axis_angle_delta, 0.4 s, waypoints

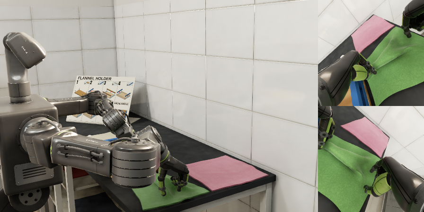R 415 -237 36, -3 7 -100, 100 6 -3, 28, tips 15 17 124, 15 76 125, 6 43 75, -10 40 66, -21 39 60. L 412 -64 44, -3 -7 -100, -99 11 2, 0, tips 12 -55 120, 22 -43 123, 6 -71 124, -10 -43 56, -22 -42 51. Base. Camera -138 -1168 549, 47 85 -21, 87 -49 -3

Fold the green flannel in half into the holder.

right position: 1.0 0.0 -1.8; rotation: 0.05 -0.94 -0.33 1.2; gripper: 2.7; thumb: 0.0 0.0 0.0; index: 0.0 0.0 0.0; middle: 0.0 0.0 0.0; little: 0.0 0.0 0.0
left position: 0.0 0.0 0.0; thumb: 0.8 -2.4 -1.5; index: -0.5 1.3 -0.7; middle: 0.0 1.3 -0.4; ring: 0.0 0.0 0.0; little: 0.0 0.0 0.0
base: 0.0 -0.1 0.0
